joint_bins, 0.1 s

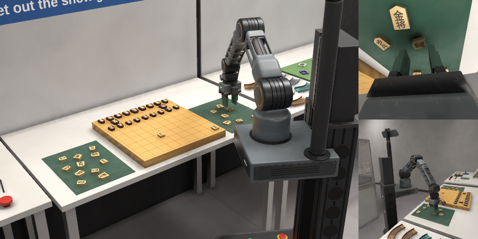R joints 83 51 88 0 41 -15, 119 -510 48, 0 1 -100, -93 -38 0, 41. Torso joints 495. Base. Camera 518 1542 968, -7 -90 -44, -100 9 -3

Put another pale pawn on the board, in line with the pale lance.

128 128 128 128 128 128 111 128 128 128 128
